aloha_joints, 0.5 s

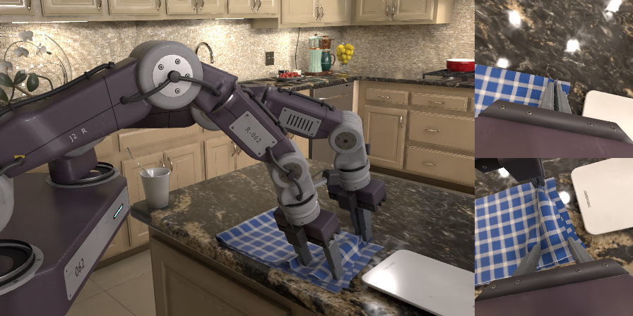R joints -27 57 79 21 21 -36, 545 100 21, 30 30 -91, 71 -70 0, 64. L joints -4 75 35 -18 58 57, 656 216 32, 24 25 -94, 71 -71 0, 5. Torso joints 739. Camera 410 -694 480, -3 96 -28, 100 2 -3
[-0.069, 1.307, 0.617, -0.318, 1.004, 0.997, 0.04, -0.476, 0.998, 1.384, 0.371, 0.362, -0.634, 0.58, 0.739]

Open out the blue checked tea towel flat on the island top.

[-0.069, 1.317, 0.600, -0.317, 1.012, 0.993, 0.06, -0.472, 1.021, 1.362, 0.382, 0.368, -0.645, 0.38, 0.738]
